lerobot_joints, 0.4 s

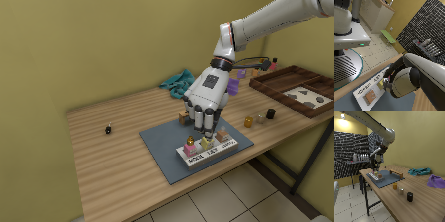R joints 8 16 103 -2 103 -165, 492 40 94, 1 0 -100, -45 90 0, 1, tips 24 50 176, 36 83 180, 8 61 171, -14 61 79, -31 60 72. Torso joints 417. Camera 112 348 513, 75 -33 -58, -42 -91 -3
{"j1.pos": 7.9, "j2.pos": 15.5, "j3.pos": 102.9, "j4.pos": -2.0, "j5.pos": 102.5, "j6.pos": -165.5, "grip.pos": 1, "thumb_x.pos": 23.9, "thumb_y.pos": 49.7, "thumb_z.pos": 176.1, "index_x.pos": 35.6, "index_y.pos": 82.8, "index_z.pos": 179.7, "middle_x.pos": 7.9, "middle_y.pos": 61.2, "middle_z.pos": 171.0, "ring_x.pos": -14.2, "ring_y.pos": 60.7, "ring_z.pos": 79.4, "little_x.pos": -31.3, "little_y.pos": 59.8, "little_z.pos": 72.0, "t1.pos": 416.5}

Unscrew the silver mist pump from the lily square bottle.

{"j1.pos": 7.9, "j2.pos": 15.5, "j3.pos": 103.1, "j4.pos": -2.0, "j5.pos": 102.5, "j6.pos": -165.5, "grip.pos": 0, "thumb_x.pos": 30.3, "thumb_y.pos": 76.6, "thumb_z.pos": 166.5, "index_x.pos": 28.4, "index_y.pos": 55.3, "index_z.pos": 167.7, "middle_x.pos": 7.9, "middle_y.pos": 61.4, "middle_z.pos": 171.1, "ring_x.pos": -14.9, "ring_y.pos": 60.4, "ring_z.pos": 79.5, "little_x.pos": -30.7, "little_y.pos": 59.6, "little_z.pos": 72.3, "t1.pos": 416.5}
